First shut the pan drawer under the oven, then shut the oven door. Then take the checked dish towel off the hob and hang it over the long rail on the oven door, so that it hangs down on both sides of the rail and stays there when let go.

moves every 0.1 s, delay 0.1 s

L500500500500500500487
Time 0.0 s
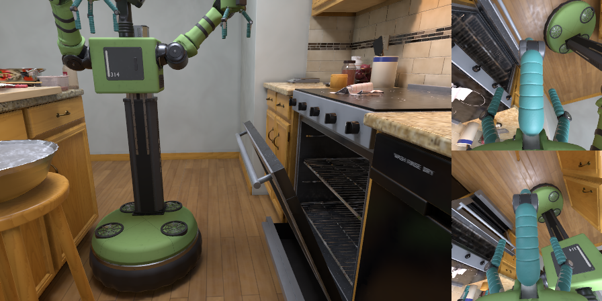C516 R406476477500600500400500494102e358436525 L507476529499600500400499494102e500438596

L501515500500501500500
L503538500500503499475
L504559500500505499500
L505569500500506499485e520527509
L504571500500506499500e517525507
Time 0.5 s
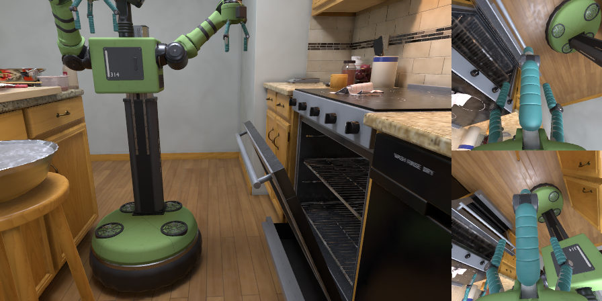C516 R406476477500600500400500494102e358436525 L508489529500600500400500498073e503442597

L502571500500506498484e515522504
L498570500499505497500e513520500
L495570500499504497486e511516496
L492570500499502496500
L489570499500501495486
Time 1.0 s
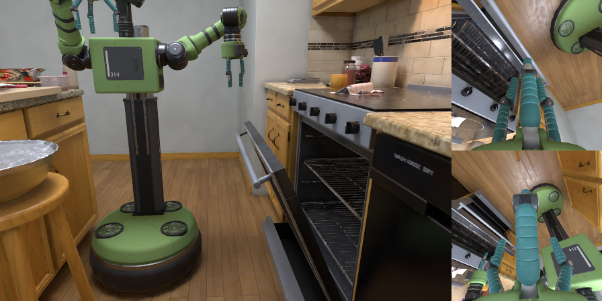C516 R406476477500600500400500494102e358436525 L508520529503600500400503505038e510452599

L485569499500500493500
L481568498499499492487
L479567499499498491500
L478566499499498491490
L479566499499498491500
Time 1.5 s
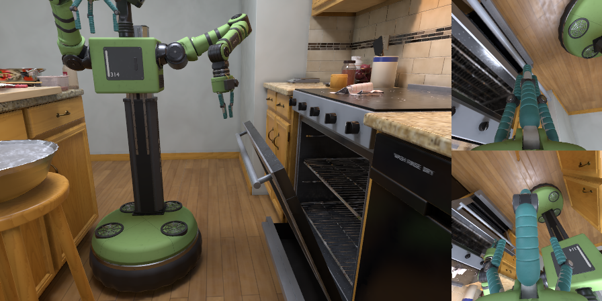C516 R406476477500600500400500494102e358436525 L501549529514599500401514504012e516460588

L481565499499497490500
L484566499498496489495
L487566500498496487500e495623497
L489568501499496486500e482614500
L490568502500497485500
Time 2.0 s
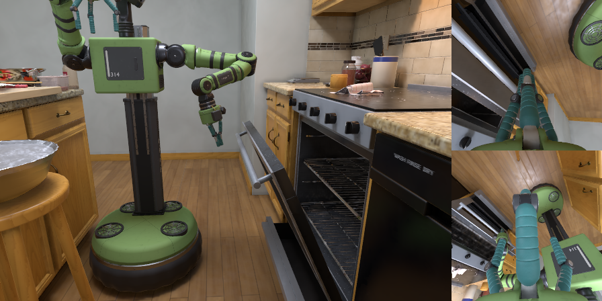C516 R406476477500600500400500494102e358436525 L493578529529596501404529500002e522498579

L491569502500498484500
L493569503500498483500
L495570504500499483500
L497570505500499483500
L498570505500499483500
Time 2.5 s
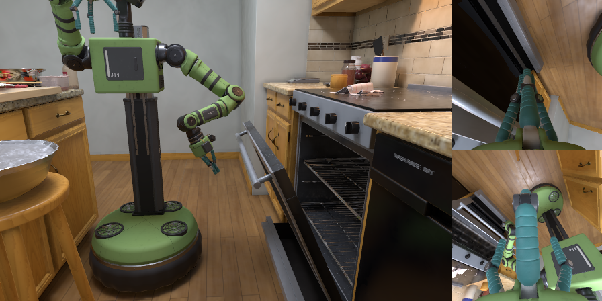C516 R406476477500600500400500494102e358436525 L490607530550586503414550497002e508534578

L498570505500499482500
L498557503501499485500
L499535502
hold
hold
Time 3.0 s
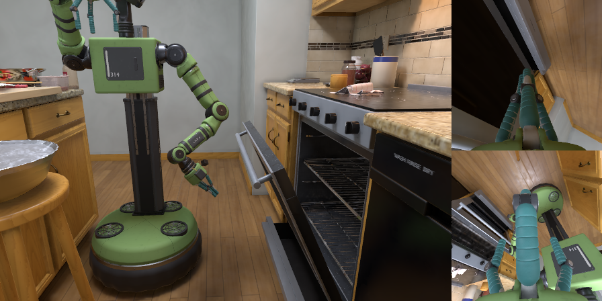C516 R406476477500600500400500494102e358436525 L488631532567574504426567496002e490552575

hold
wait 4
L501500499
hold
hold
hold
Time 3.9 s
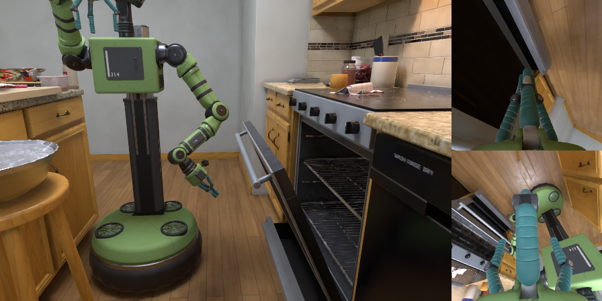C516 R406476477500600500400500494102e358436525 L489631532567574504426567496002e490552574

hold
R500502500 L500502500
R500505500e500505500 L500506500e501504499
R500510500e500510500 L500510500e501509499
R500515500e501516500 L500515500e502515499
R500519500e501520500 L500519500e501519500
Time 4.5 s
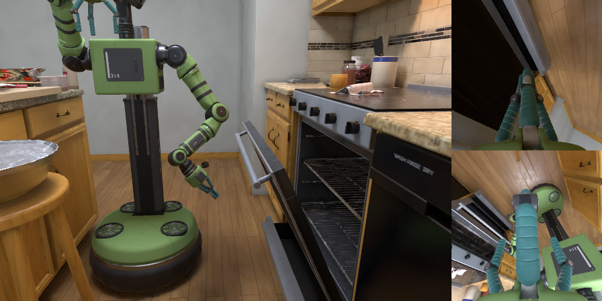C516 R406478477500600500400500495102e358437525 L489633532567574504426567496002e490553574

R500523500e500523500 L500523500e500523500
R500527500e499525500 L500527500e499526500
R500532500e497526499 L500531500e498528500
R500531500e498527499 L500531500e498528500
R500530500e498527499 L500530500e499528500
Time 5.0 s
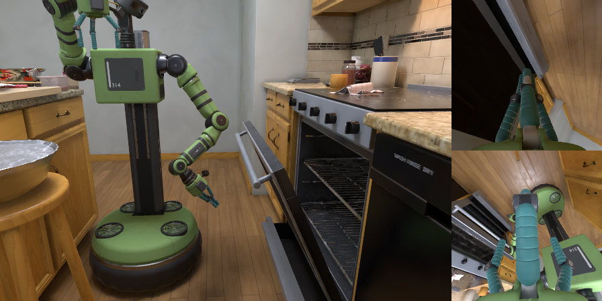C516 R406489477500600500400500494102e357447525 L489644532567574504426567496002e490563574

R500527500e500527500 L500527500e500527500
R500526500e500527500 L500527500e501527500
R500526500e501527500 L500526500e501527500
R500526500e500527500 L500527500e500527500
R500528500e500527500 L500527500e500527500
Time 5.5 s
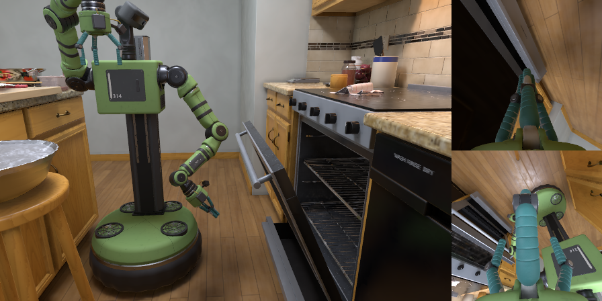C516 R406501477500600500400500494102e357458524 L489656532567574504426567496002e489574574

R500528500e499527500 L500528500e499527500
R500527500e500527500 L500527500e500527500
R500526500e500527500 L500526500e500526500
R500527500e500526500 L500527500e500526500
R500527500e500526500 L500526500e500526500
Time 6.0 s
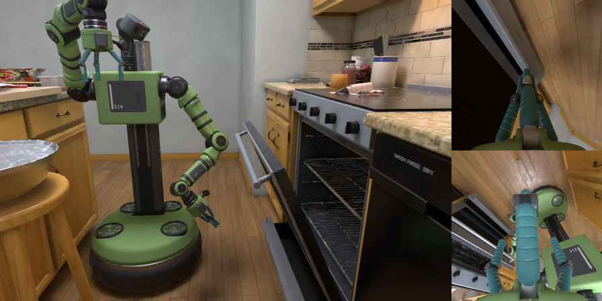C516 R406513477500600500400500494102e357470524 L489668532567574504426567496002e489586574

R500526500e500526500 L500526500e500526500
R500525500e501526500 L500525500e501526500
R500526500e500526500 L500527500e500526500
R500526500e500526500 L500527500e500526500
R500526500e500526500 L500526500e500526500
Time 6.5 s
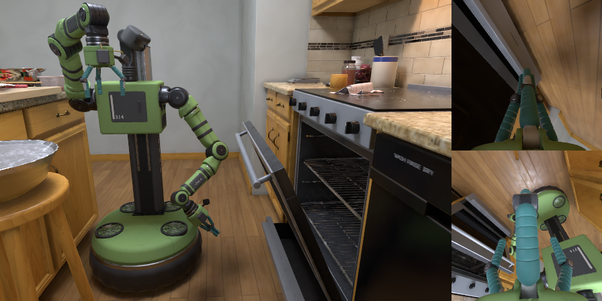C516 R406524477500600500400500494102e357481524 L489679532567574504426567496002e489597574

R500526500e500526500 L500526500e500526500
R500526500e500526500 L500525500e501526501
R500526500e500526500 L500526500e500526500
R500525500e501526500 L499525500e501526500
R500525500e501526500 L500525500e501526500
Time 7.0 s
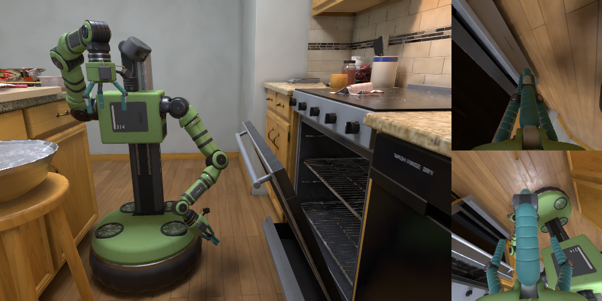C516 R406535477500600500400500494102e357492524 L489690532567574504426567496002e489608574

R500525500e501526500 L500525500e501526501
R500526500e500526500 L500526500e500526501
R500526500e500526500 L500526500e500526500
R500527500e499526500 L500527500e500526500
R500526500e500526500 L500526500e500526500
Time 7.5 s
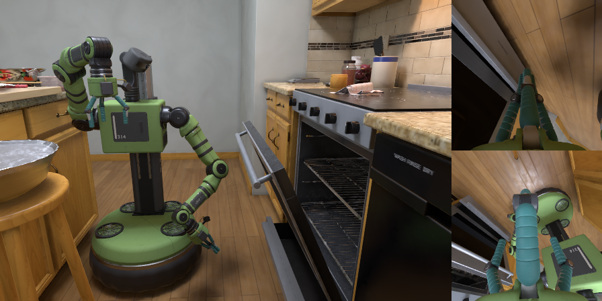C516 R406546477500600500400500494102e357503524 L489701532567574504426567496002e489619574

R500526500e500526500 L500527500e500526500
R500525500e500526500 L500526500e500526500
R500525500e501526500 L500525500e501525500
R500522500e502526500 L500522500e502525501
R500519500e503525501 L500518500e504522501
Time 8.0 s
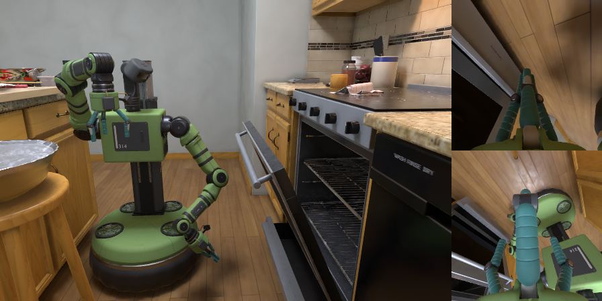C516 R406557477500600500400500494102e357514524 L489712532567574504426567496002e489630574

R500514500e502519501 L500513500e503517501
R500509500e501512500 L500509500e502511500
hold
hold
hold
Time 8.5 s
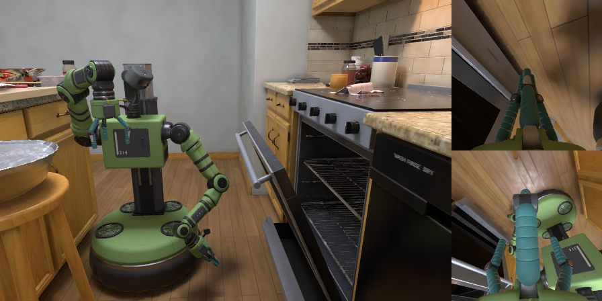C516 R406561477500600500400500494102e358522525 L489716532567574504426567496002e490637574

L521499507500500499500
L542498515
L561497522500500498500
L563498523
L563497523500500498500
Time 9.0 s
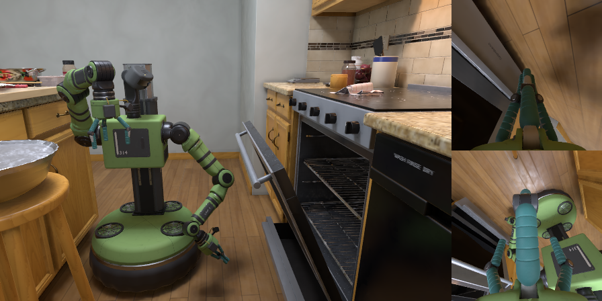C516 R406561477500600500400500494102e358522524 L502716537568573504427568496002e496632578

L563497523500500498500
L563497523500500498500
L563497522500500498500
L561497520
L559497519500500499500e516476503
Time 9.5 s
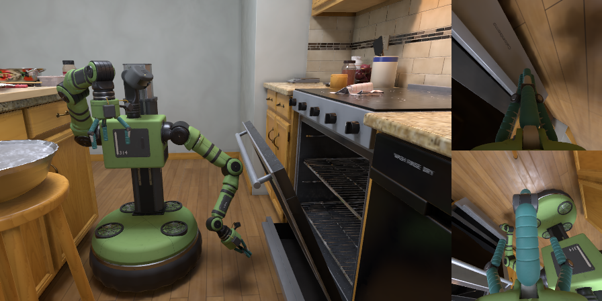C516 R406562477500600500400500494102e358522524 L529715547570571504429570496002e507621584

L555498515
L552498512500500499500
L549499509
L548499508
L553499509
